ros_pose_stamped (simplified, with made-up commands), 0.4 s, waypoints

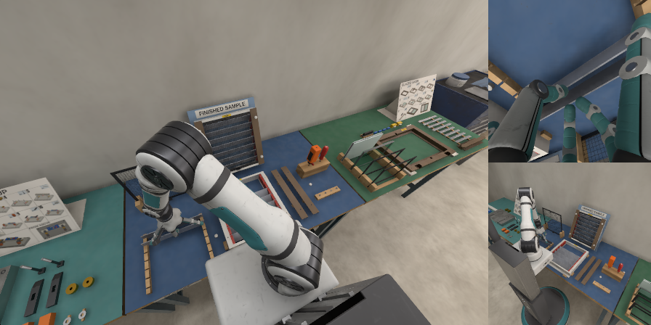R 425 321 88, 7 -1 -100, 100 -1 7, 19, tips 0 -17 146, 108 -35 134, 10 14 146, -10 15 146, -113 -37 129. Base. Camera 12 159 922, 59 -26 -76, -40 -92 0
pose: {position: {x: 0.4246, y: 0.3213, z: 0.0878}, orientation: {x: 0.712, y: 0.701, z: 0.023, w: 0.029}}
gripper: {position: 0.0186}
thumb: {thumb_x: 0.0000, thumb_y: -0.0169, thumb_z: 0.1462}
index: {index_x: 0.1078, index_y: -0.0355, index_z: 0.1336}
middle: {middle_x: 0.0101, middle_y: 0.0138, middle_z: 0.1464}
ring: {ring_x: -0.0103, ring_y: 0.0147, ring_z: 0.1460}
little: {little_x: -0.1127, little_y: -0.0365, little_z: 0.1290}
base: {forward: 0.0000, left: 0.0000, turn_left: 0.000}

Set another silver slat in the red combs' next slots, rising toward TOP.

pose: {position: {x: 0.4222, y: 0.3446, z: 0.0599}, orientation: {x: 0.711, y: 0.701, z: 0.036, w: 0.037}}
gripper: {position: 0.0185}
thumb: {thumb_x: 0.0000, thumb_y: -0.0164, thumb_z: 0.1462}
index: {index_x: 0.1104, index_y: -0.0364, index_z: 0.1312}
middle: {middle_x: 0.0100, middle_y: 0.0138, middle_z: 0.1464}
ring: {ring_x: -0.0102, ring_y: 0.0146, ring_z: 0.1460}
little: {little_x: -0.1121, little_y: -0.0368, little_z: 0.1297}
